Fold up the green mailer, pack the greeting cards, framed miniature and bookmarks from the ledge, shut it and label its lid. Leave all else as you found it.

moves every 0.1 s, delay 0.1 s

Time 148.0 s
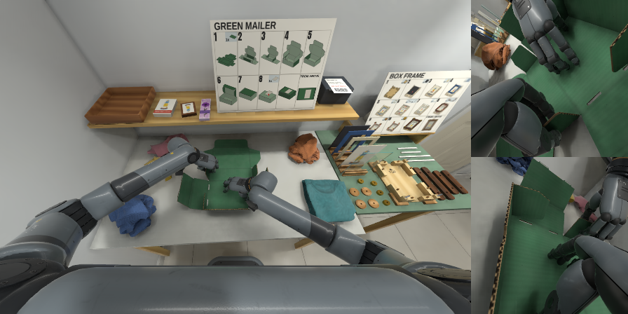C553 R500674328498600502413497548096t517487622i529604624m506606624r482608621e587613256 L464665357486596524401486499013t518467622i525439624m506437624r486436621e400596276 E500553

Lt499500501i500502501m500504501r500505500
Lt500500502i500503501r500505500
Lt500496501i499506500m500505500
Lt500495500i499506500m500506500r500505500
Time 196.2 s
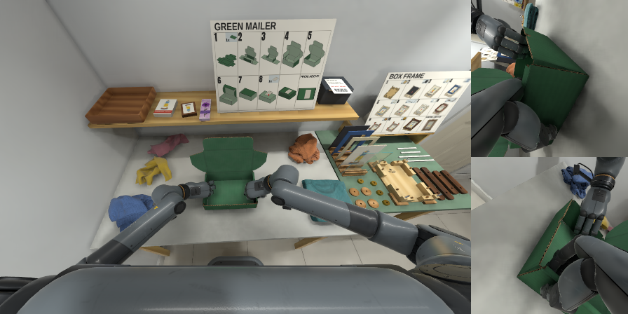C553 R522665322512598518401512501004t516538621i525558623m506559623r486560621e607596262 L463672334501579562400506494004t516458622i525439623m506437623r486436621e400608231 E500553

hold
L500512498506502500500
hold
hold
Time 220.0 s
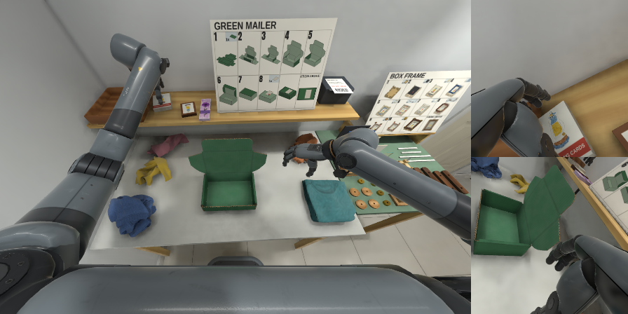C553 R559626334500600500420500560075t517501624i528592625m506592625r483592621e624571244 L419593406499600502531502405096t517518619i530388620m506388621r481388618e416582299 E500553

L501527500r500496498
R499500500 L500521499r500498499
L500512499r500499499
hold
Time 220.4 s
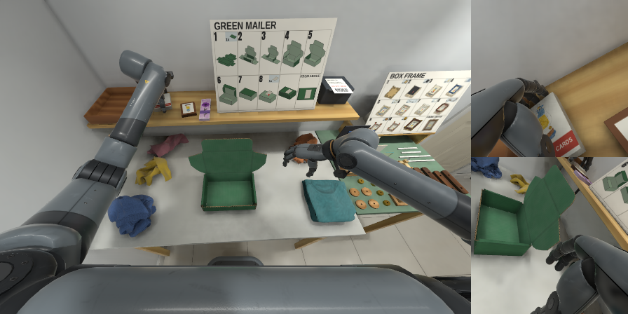C553 R559626334500600500420500560075t517501624i528592625m506592625r483592621e624571244 L419602405499600502530502405096t517522617i530385618m506384620r481384616e416586297 E500553

L500501500
Lt500498502i500502502m500503502r500503502
Lt500492505i499508505m500509505r501509505
Lt500490505i499512506m500513504r501512505
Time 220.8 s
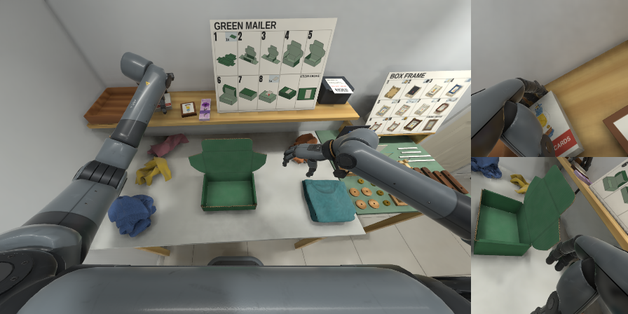C553 R559626334500600500420500560075t517501624i528592625m506592625r483592621e624571244 L419603406499600502531502405096t517520619i530386620m506387622r481387618e416586297 E500553

Lt500493503i500502500m500513503r501512503
L499499499i500499499m500504501r501506501
L499494500t500483504i500507502m500499500r500503501
L499486500t500467506i499517506m500503501r500503501
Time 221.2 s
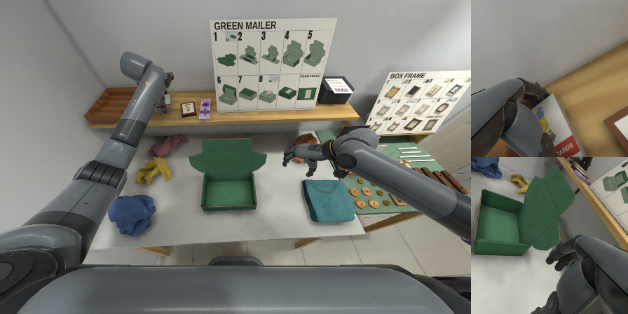C553 R559626334500600500420500560075t517501624i528592625m506592625r483592621e624571244 L419602405499600502531502405096t517514621i529392622m506394624r482395620e416586297 E500553

L500471500t500457504i498523506m500509501r500508502
L502463500t501461503i498523505m500512501e497483509
L501473500t502458503i498527506m500516501
L500490499
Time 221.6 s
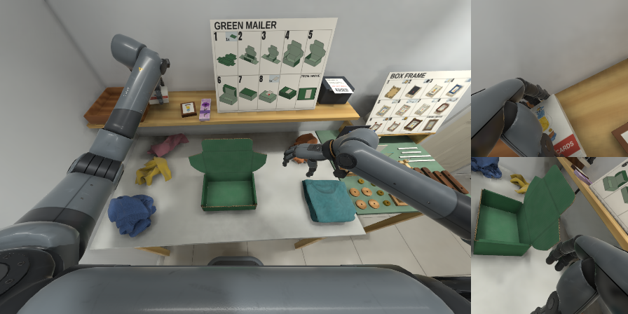C553 R559626334500600500420500560075t517501624i528592625m506592625r483592621e624571244 L420589406499600502531503405096t516511622i529393623m506393624r482393620e415580300 E500553

R500500500 L500499500
Li498526505m500514501
L501499496
L505494477500503500500
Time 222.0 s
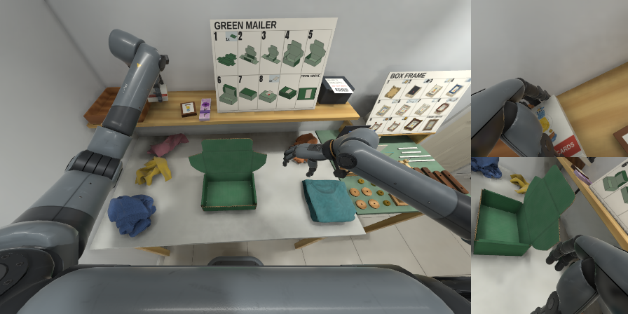C553 R559626334500600500420500560075t517501624i528592625m506592625r483592621e624571244 L420589405499600502531502405096t516512622i529393623m506394624r482394620e415581300 E500553

L509490457500507500500
L515492451500512500500
L521495455500517500500
L525497461499519500500
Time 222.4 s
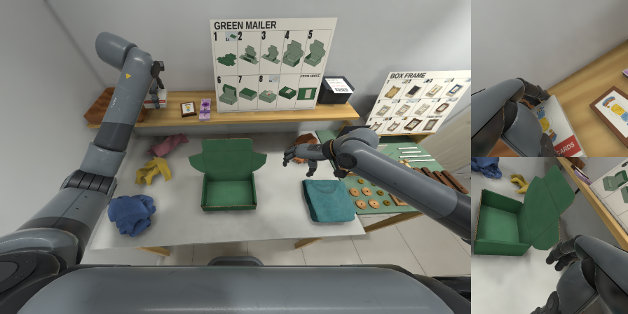C553 R559626334500600500420500560075t517501624i528592625m506592625r483592621e624571245 L426586387499600503514503401096t516512622i529393623m506394624r482394620e410590291 E500553

L527498464499520500500
L529499464499520500500
L529498464499520500500
L529498464499520499500
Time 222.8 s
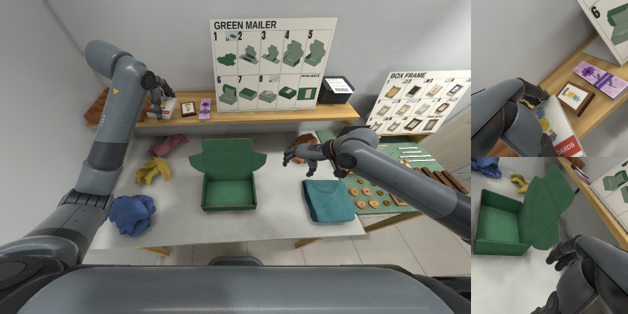C553 R559626334500600500420500560075t517501624i528592625m506592625r483592621e624571244 L438586371500600503485503401096t516512622i529394623m506394624r482394620e408596283 E500553

L528498464499520499500
L528500464499520500500
L528501466499520500500
L529505469499520500500
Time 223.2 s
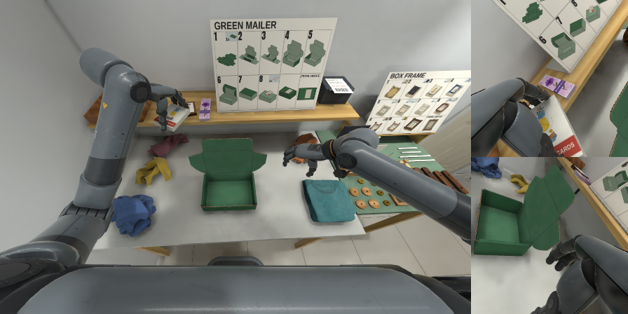C553 R559626334500600500420500560075t517501624i528592625m506592625r483592621e624571244 L450586356500600503458503409096t516512622i529394623m506394624r482394620e408601278 E500553

L531509472500520499500t504457504i498524505r500510502
L533514474500520499500
L533516477499520500500
L534518478499519500500
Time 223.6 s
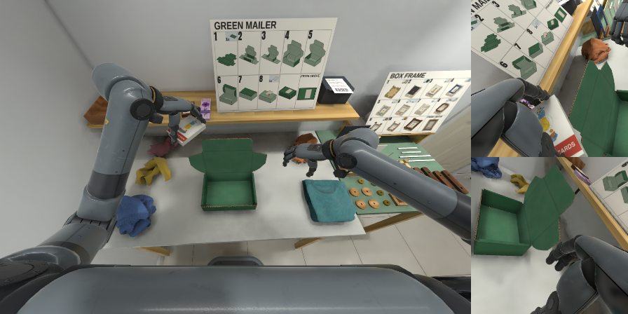C553 R559626334500600500420500560075t517501624i528592625m506592625r483592621e624571244 L463591345501600502433503426096t518512622i529393623m506394624r482395621e410605274 E500553

L535518478499519500500
L534518478500519499500
L533518478500520499500t501457503i498525505r500509502
L533518478500520500500
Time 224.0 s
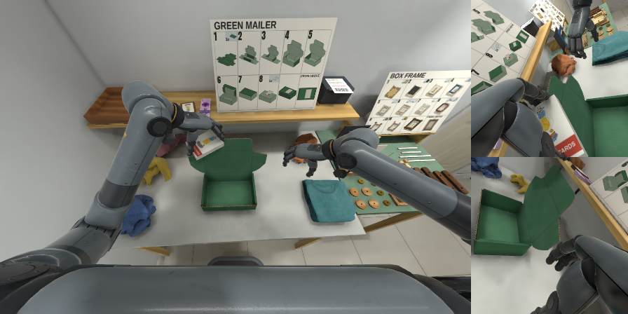C553 R559626334500600500420500560075t517501624i528592625m506592625r483592621e624571244 L478599336502600502415503448096t518512622i529393623m506394624r482395621e412608271 E500553

L532520479500519500500
L528526481500519499500
L523534483499519499500
L514544488500517500500
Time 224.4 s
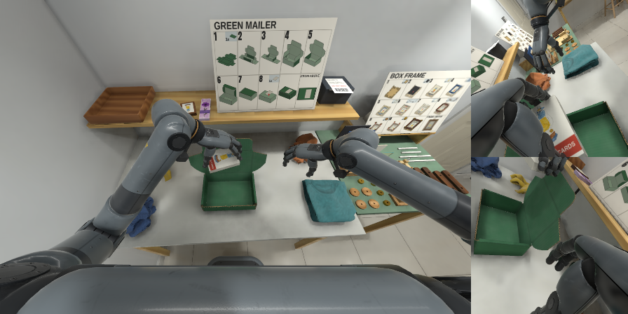C553 R559626334500600500420500560075t517501624i528592625m506592625r483592621e624571244 L490611327502600501403502475096t517512622i529393623m506394624r482395621e414610268 E500553

L506552494500514500500e499507482
L502556498500512500500t500457503i499524505r500510502e500507482
L501556499500510499500
L500556501500506500500
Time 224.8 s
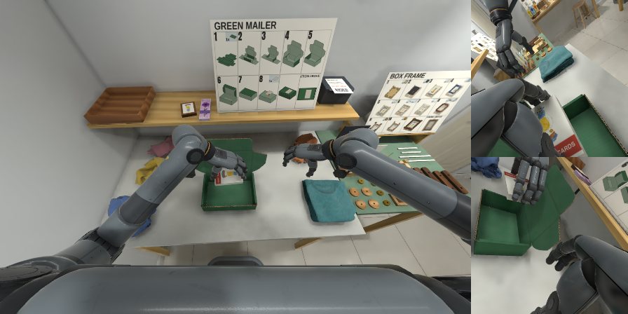C553 R559627334500600500420500560075t517501624i528592625m506592625r483592621e624571244 L492634326503600500400503493096t517512622i529393623m506394624r482395620e413612262 E500553

L499553502500503500500i499524505r500510502
L500546501i499524505r500510502
L500537499i499524505r500510502
L499533499501500500500i499524505r500510502
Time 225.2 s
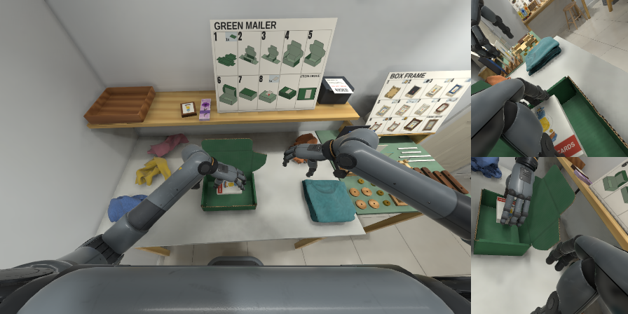C553 R559627334500600500420500560075t517501624i528592625m506592625r483592621e624571244 L492655326503600500400503496096t517512622i529393623m506394624r482394620e414614258 E500553

L499533499i499524505r500510502
L500533499i499524505r500510502
L500532499i499524505r500510503e508505495
L500525500t501458503i499524505r500510503
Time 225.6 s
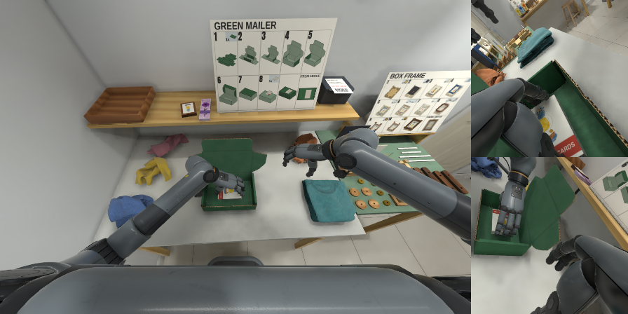C553 R559627334500600500420500560075t517501624i528592625m506592625r483592621e624571244 L492669326503600500400503497096t516512622i529393623m506394624r482394621e416615256 E500553

L500517500i499524505r500510502
L500508500i499524505r500509502
L500504499i499524505r500509502
Lt501457504i499524505r500509502
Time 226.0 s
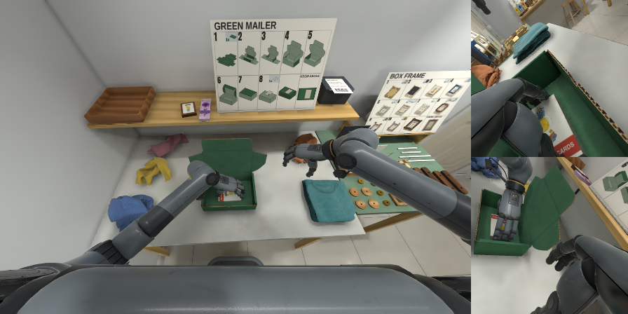C553 R559626334500600500420500560075t517501624i528592625m506592625r483592621e624571245 L492673326503600500400503496096t516512622i529393623m506395624r482395621e418616256 E500553

Li499524505r500509502
Lt501468505i499518505m500510501r500506502
L500504499t500489503i500506502m500503501r500502501
Lt501500500i500499500m500499500r500499500
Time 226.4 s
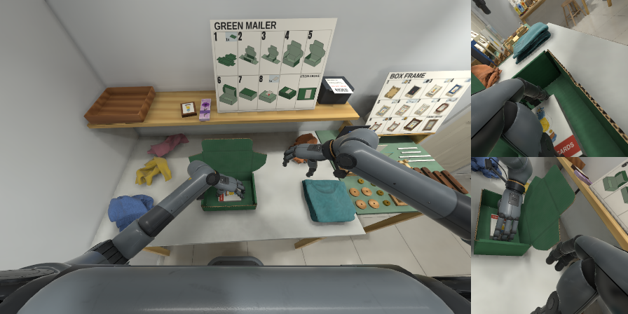C553 R559626334500600500420500560075t517501624i528592625m506592625r483592621e624571245 L492673326503600500400503496096t516514621i529393623m506395625r482395622e418616256 E500553

Lt500501500i500499499m500498500r500498499
Lt500500499i500496498m500498499r500498499
Lt500501499i501494497m500497499r500497499
Lt501503498i501494496m500493496r499493496
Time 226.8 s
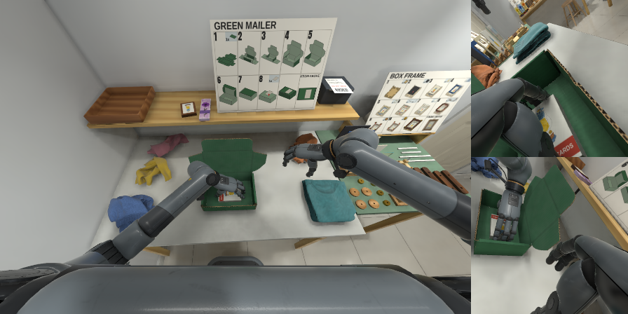C553 R559626334500600500420500560075t517501624i528592625m506592625r483592621e624571244 L493673326503600500400503496096t515518619i529391622m506392624r482392621e418616256 E500553

Lt501504497i501493495m500493496
L499498499t501507497i500500499m500501500r500497498
L498485500i499507502m500503501r500502501
L498471501i501495497m500498499r500499499
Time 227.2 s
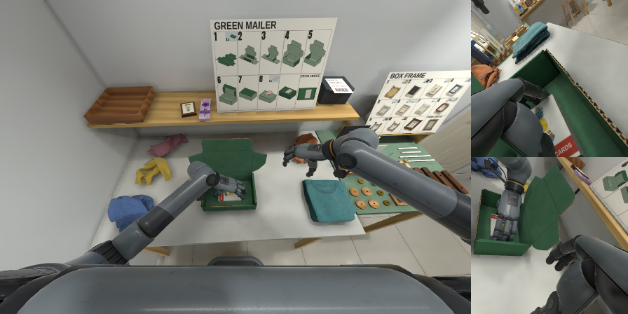C553 R559626334500600500420500560075t517501624i528592625m506592625r483592621e624571244 L492671326503600500400503496096t516524616i529393623m506389622r481387618e417616255 E500553

L499463500t500496501i501490495m500496498r500498499
L499460499
L500459500
L501457501499499500500t500499500i500501499m500502501r500502501
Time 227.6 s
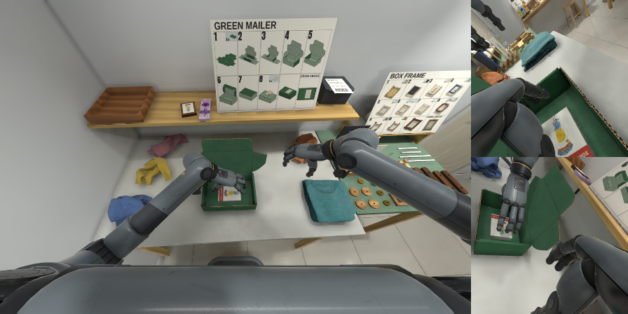C553 R559626334500600500420500560075t517501624i528592625m506592625r483592621e624571244 L492654326503600501400503496096t517520617i530387620m506386620r481386617e414614257 E500553

L499454499499494500500t500498501e498498503
L496450498500488500500i500503501r500502502e498500497
L494448497500485500500t500496503m500503502r500503502e498500497
L492448497500485500500t500497501i500503501m500501500r500505503e499499501
